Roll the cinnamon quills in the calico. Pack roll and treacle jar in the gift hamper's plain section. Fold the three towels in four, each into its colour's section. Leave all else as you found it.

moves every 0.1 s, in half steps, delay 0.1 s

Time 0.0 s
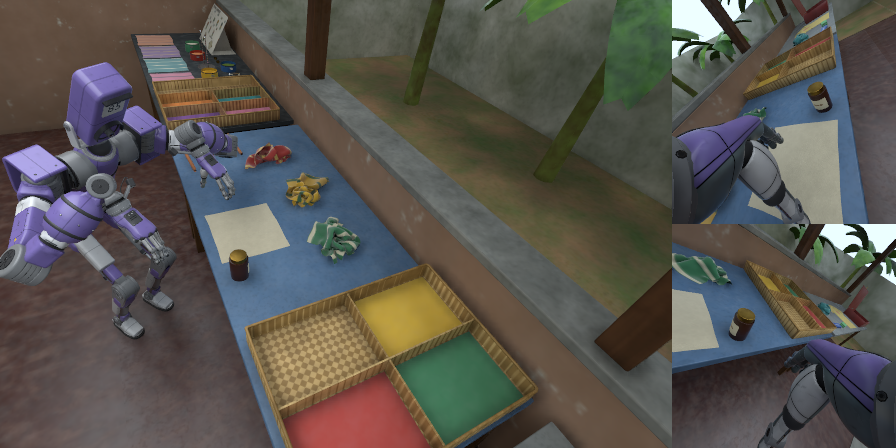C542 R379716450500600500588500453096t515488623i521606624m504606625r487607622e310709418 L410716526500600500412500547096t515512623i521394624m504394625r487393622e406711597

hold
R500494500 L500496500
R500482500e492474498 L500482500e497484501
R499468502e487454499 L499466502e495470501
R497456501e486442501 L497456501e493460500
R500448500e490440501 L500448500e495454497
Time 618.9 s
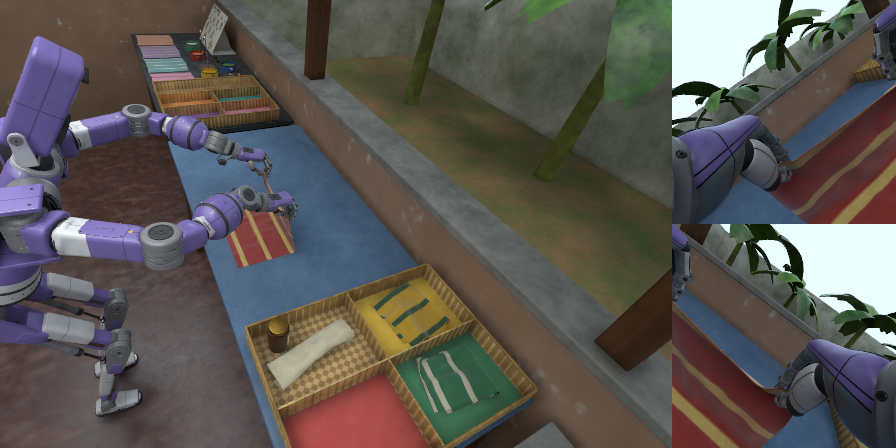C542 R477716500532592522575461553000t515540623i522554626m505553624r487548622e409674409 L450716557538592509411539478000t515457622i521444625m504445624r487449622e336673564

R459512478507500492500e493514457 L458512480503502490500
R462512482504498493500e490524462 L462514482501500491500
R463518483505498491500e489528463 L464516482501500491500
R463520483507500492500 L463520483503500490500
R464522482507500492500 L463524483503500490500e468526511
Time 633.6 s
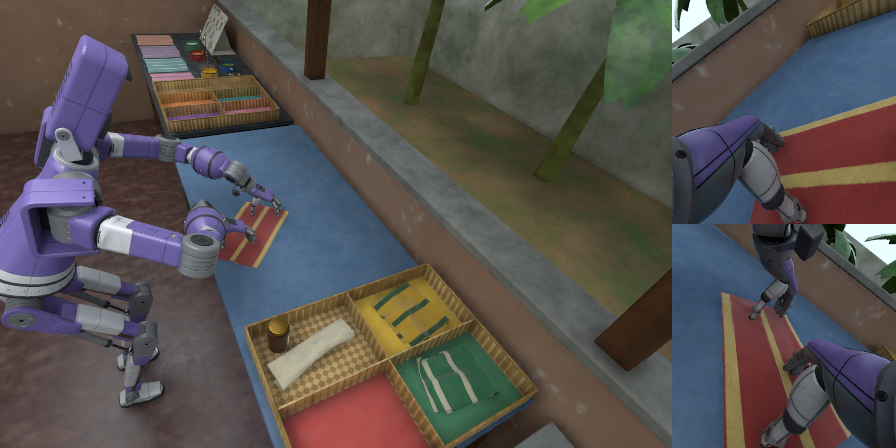C542 R431754500501600501584498554087t516496624i521598626m504599625r487599622e428684415 L453754544502600501401502487087t514504624i521402626m503402626r487401622e357701566

R488502509500520500500m499499500 L517504491500520500500t501500501
R489502510500520500500 L515506490500520500500
R489502510499518502500 L515504490499520502500
R489502510499518502500m500499501 L516504489499520502500
R489500510500520500500 L516506489500520500500t500497501i500501501m501500500r500504500
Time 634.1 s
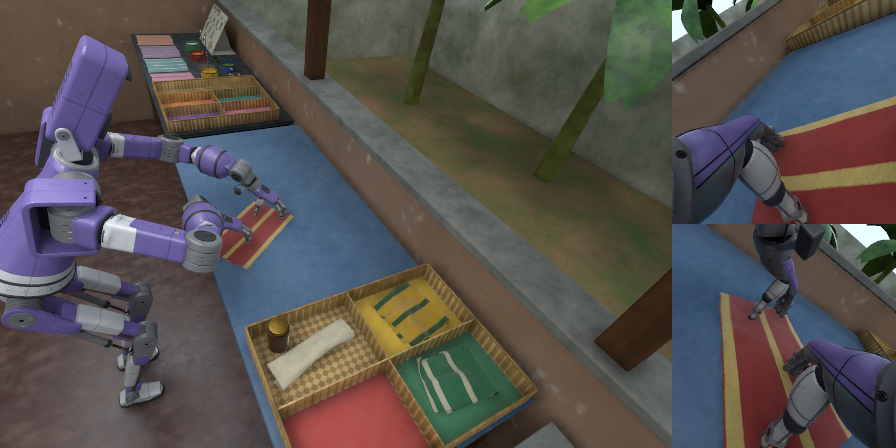C542 R428754502501600501593499536088t515495624i521598626m503599625r487599622e428687423 L458754541501600500400501506089t515505625i521402626m504402626r487401622e361699563

R489502510498520499500 L514506487500520500500t500492501i500504501m500502500r500506500
R491502511498520499500 L514506487500520500500t500490502i500505501
R491502511500518500500 L514506487500520500500t500487501i500506500m500503500
R489502510500518500500t500500501m501498500e496506530 L514506485500520500500t500491501
R488502509500520500500e495506532 L510506483500520500500t500493501i500501500m500501500
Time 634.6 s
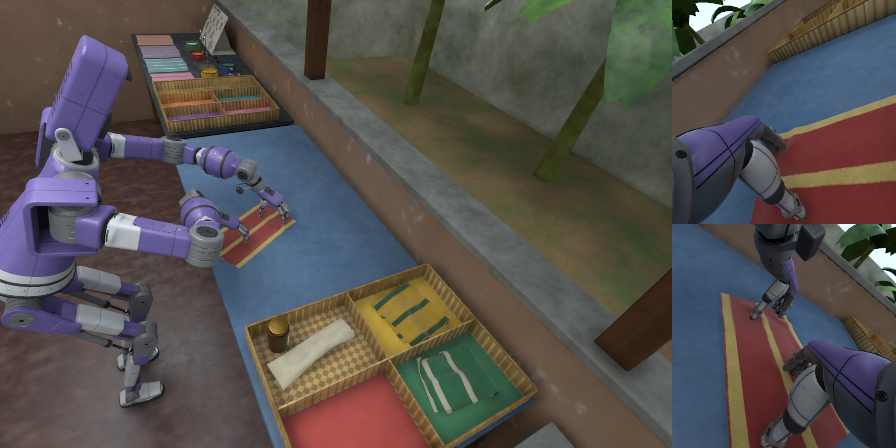C542 R425754505501600500598499521088t515495624i521598626m504599626r487599622e427690430 L461754538501600500403501522078t515500626i521407627m504405625r487407622e365698560

R487502511500520500500 L507506481498520499500t500497500r500502500
R485504510500518500500t500503500m500500499r500495500 L506506482498520499500t501499500i500499500
R483504509500518500500t500507501i500497501 L505506480500520500500t501500499i500498499
R483502509500520500500t501512501i500494501m500498500 L503504479500520500500t501501499m500499500
R483502509500520500500t502509501 L500504479500520500500
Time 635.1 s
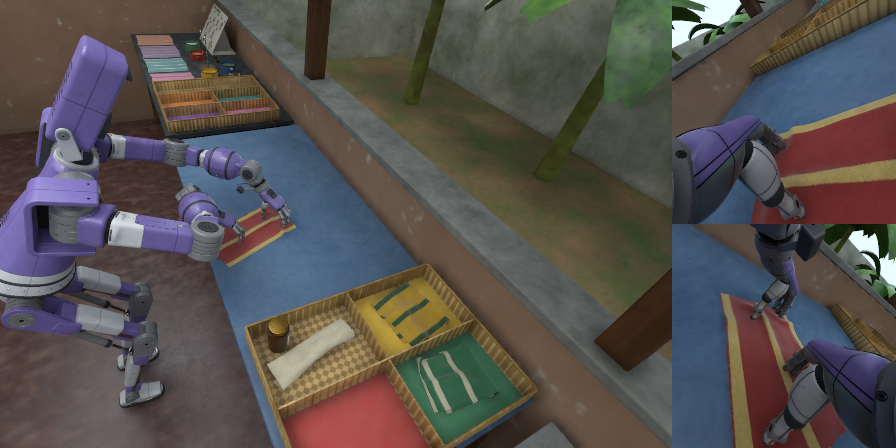C542 R421754507501600500600499501080t513501626i521595627m504597625r487594622e425693439 L463754533501600500409501541079t514500625i521406626m503405625r487408622e369698555

R485504510500518500500t502504500i500498500 L500504479500520500500m501500500r500502500
R487504511500520500500t502499499r500498500e489508531 L499504478500520500500i500501500m501501500
R488504512498522499500t502496499i500501499e490498536 L500504477499522502500r500502500
R487504514498522499500i500501499r500497500e490490541 L502504476499524502500
R490504513501520498500i500500499m500499500r500497500e491496532 L503504479500522500500r500501500
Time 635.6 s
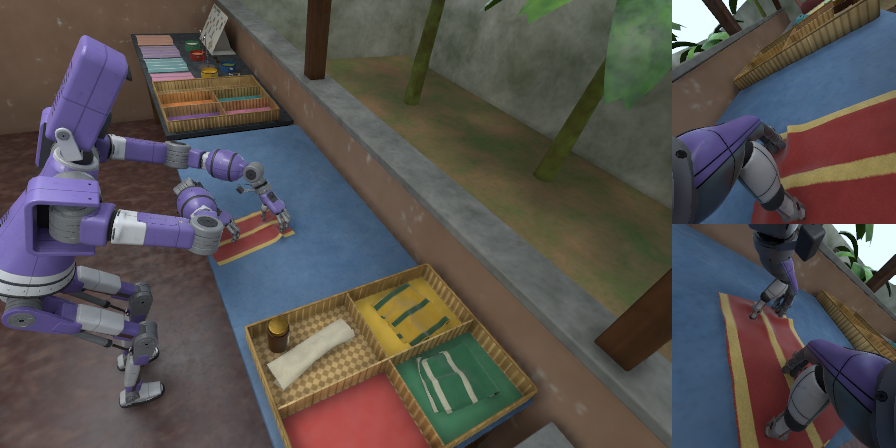C542 R417754510501600499599499484075t514504625i521593626m504596625r487593622e423695445 L463754528501600500417501556080t514501624i521406626m504406625r487410622e371698552

R494502510501516498500t502498500 L501504482500516500500
Rr500498500 L500504488499510502500
Rm500499500 L500504496
Rt501498500
L500504500500500500500r500501500
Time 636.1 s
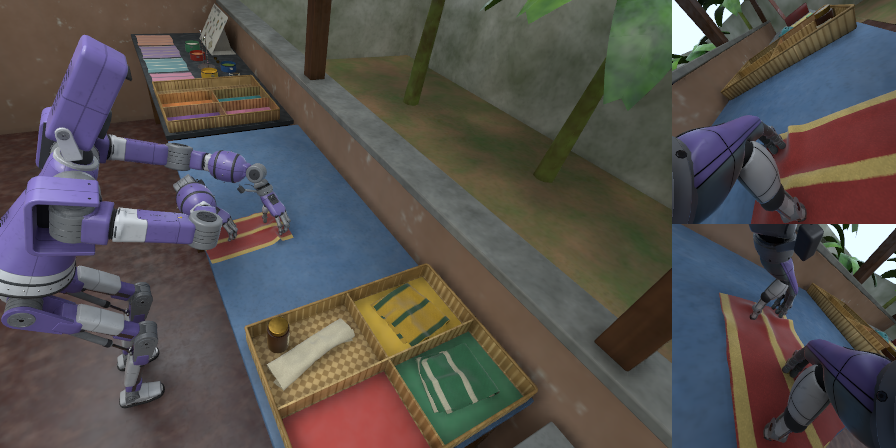C542 R416754511501600500597499475076t514503625i521593625m504594625r487589622e421694450 L463754525501600499423501564080t515502624i521406626m504406625r487411622e374697548

hold
hold
R500504500500502500500 L499504497
L499504495500502500500
R497502498500502500500i500501500e501496503 L496504491500504500500
R495502497500504500500e501492505 L494504490499504502500
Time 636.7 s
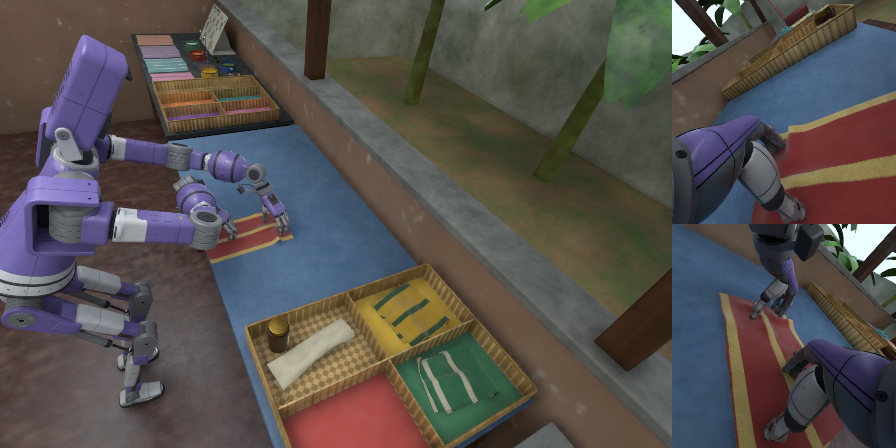C542 R416754511501600500597499474076t514502625i521593625m504594625r487589622e421695450 L464754525502600499423502564080t515502624i521406626m504406625r487412622e373697548

R493504496500504500500t501498499e500490507 L495504488499504502500
R494502494500506500500e500490507 L495504485499506502500
R492502493500506500500e500490507 L493504484500508500500
R491502495498504499500t500499500i500499500m499499500r500499500e500490507 L493504484500506500500
R491502495500504500500r500498500e500490507 L495504485500506500500
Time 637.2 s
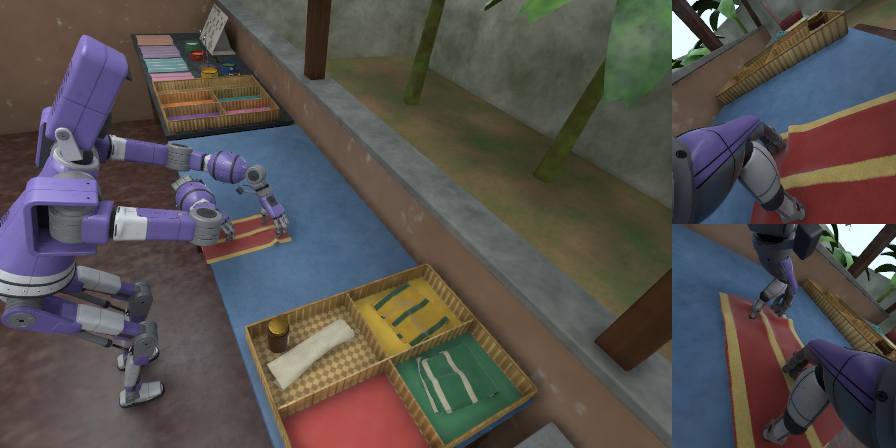C542 R414754510501600500595499470077t515501624i521594625m505594625r487589622e422692452 L462754522501600499426502567080t514502624i521406626m504406625r487412622e373698548

R493502496500504500500t500501500e500490507 L496504486
R495502497500504500500i500499500e500496504 L497504489499504502500
Re500498504 L495504493
Ri500499500m500499500r500499500
Ri500499500
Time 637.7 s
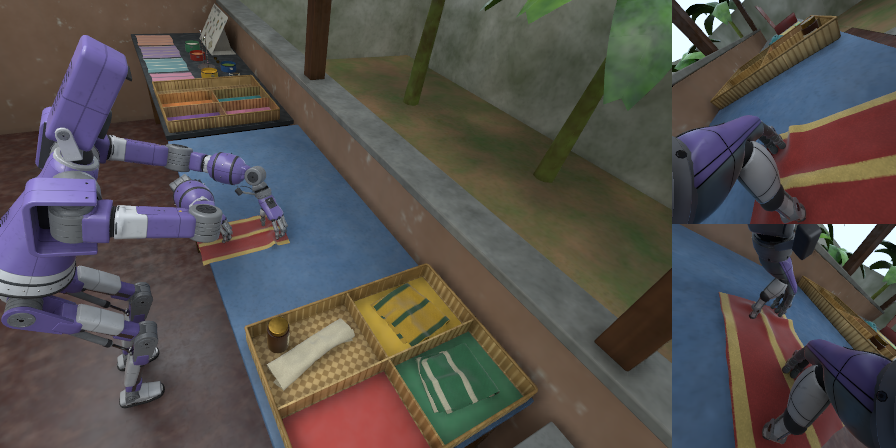C542 R413754509501600500594499467075t516503624i521593625m504593625r487588622e422690453 L461754519501600499428502570080t514502624i521406626m504406625r487412622e373698548

Rt499500500
Ri500499500m500498500
hold
R501494498r500499500 L499496497
R501484498t499501500i500499500 L499488497
R500474500t500501500e505476503 L500476500
R500470500t500495500i500505500m500505500r500510500e507460509 L499470502t500504500i500495500m500496500r500489500
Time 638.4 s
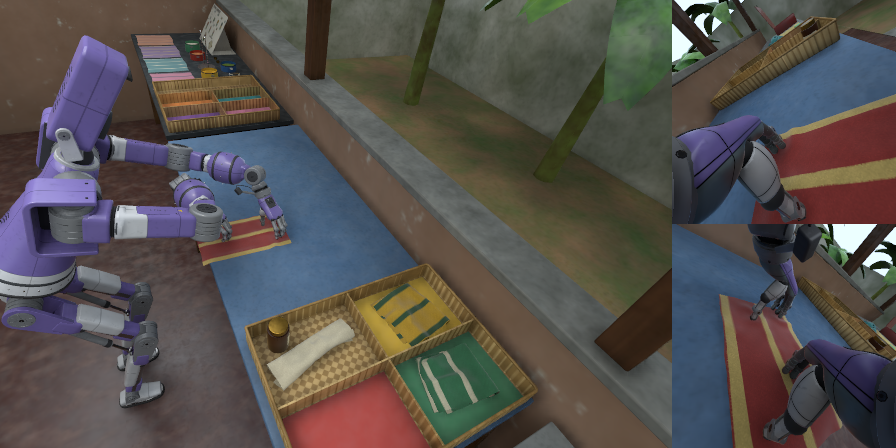C542 R413752509501600500594499467073t515503624i521591625m504591625r487586622e422689453 L461752519501600499428501570080t515501624i521406626m504406625r487412622e373698548

R501472498498498499500t500492500i500507500m500507500r500512500e508458507 L497468505499498497500e494482522
R502474497498494496500r500511500e507458504 L490470508498494496500
R504474493499488495500i500503500e506456501 L482468515496490495500
R506474490498484492500e507460495 L473470522493486491500
R508476486497480489500 L467468525490482489500
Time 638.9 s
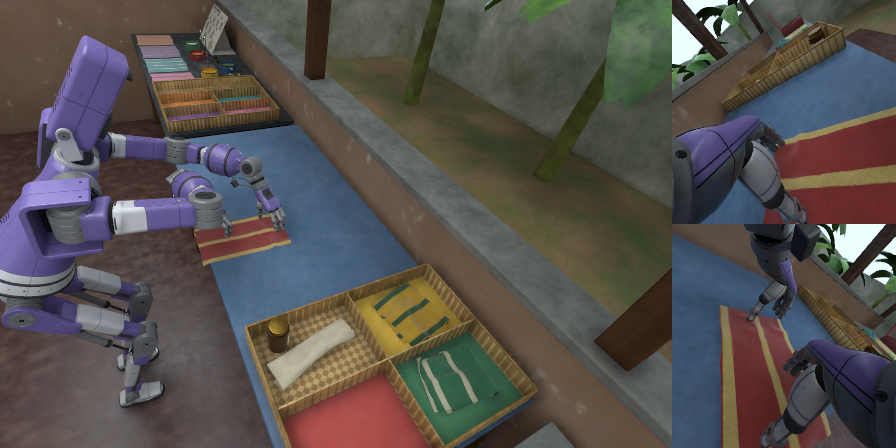C542 R413744508505600499596495473088t515495624i521598625m504598625r487598622e424679454 L459744521504600497425505566088t515505624i521401626m504402625r487401622e370695555

R506478485496478486500 L463470524490480489500
R507478483497476485500 L462472526489480487500
R510480483497476485500 L460476525490480485500
R510482483497478485500 L461480523490480485500
R508486486498480487500t500503500i500498500m500497500r500498500 L465484517491482488500t500497500i500502500m500503500r500502500
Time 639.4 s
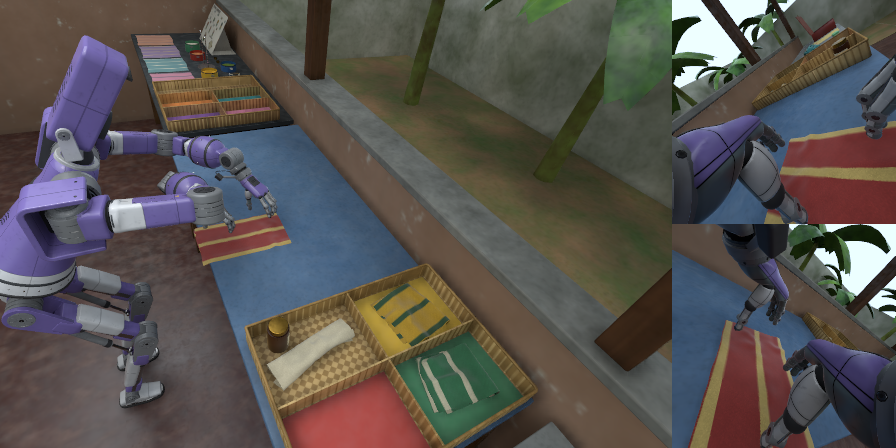C542 R416739503518598499598482493088t515495624i521598625m504598625r487599622e426671451 L449736528518598491416520550088t515505624i521401626m504402625r487401622e353697571

R509488484501480487500t500504501m500499500r500497500 L468488516491482488500i500501500m500501500r500503500
R509488484501480487500t500509501i500496501m500497500r500494500 L469488514492482486500t500492501i500504500m500503500r500506500
R506488485501480487500t500504500i500496500m500496500r500497500 L468492511495484485500t500496500m500504500r500503500
R506490485502482485500m500495500r500496500e501480491 L468492511495484485500t500496500i500504500m500505500r500504500
R509490484503482483500t500501499m500495500r500496500 L466494510495484485500t500498499i500504499m500505500r500504500
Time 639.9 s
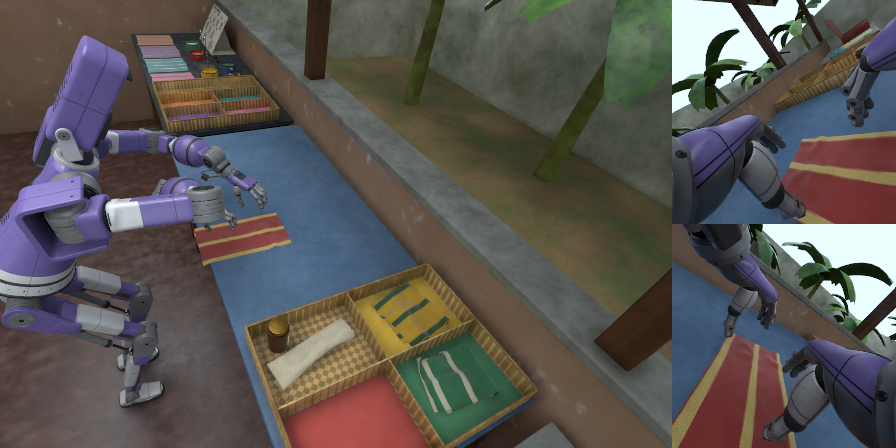C542 R419735500530595504595470511076t515502625i521593626m504594625r487594622e427666446 L441733531532594488412534534077t515498625i521406626m504406625r487406622e339701577

R509490484503480483500t500503500i500497500m500495500r500496500 L466494510495484485500t500497500i500504500m500505501r500504500
R509492484503480483500t500504500i500496500m500495500r500496500 L468496507495484485500t500496500i500505500m500505500r500504500
R509490484503482483500t500505500i500493500m500495500r500496500 L469494505496484484500t500495500i500506500m500505500r500504500
R508492486503482483500i500496500m500495500r500495500 L469496505497484482500m500505500r500505500
R509494489506482482500t500506500i500495500m500495500r500495500e501484494 L469496505497484482500t500496500i500505500m500505500r500505500
